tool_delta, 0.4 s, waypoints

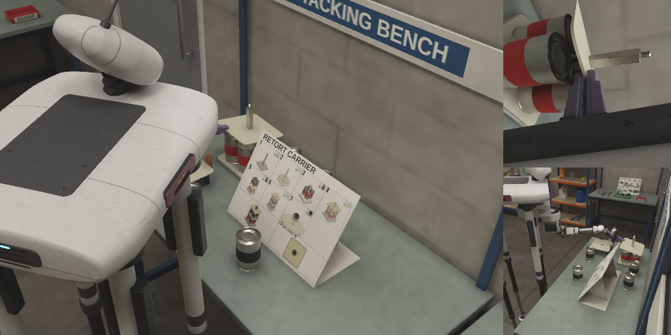R -97 1072 1662, 88 19 43, 17 -98 9, 2. Base. Camera 2040, 0 60 80, 100 0 0

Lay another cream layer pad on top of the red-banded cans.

R500494501501500500537 B500500500
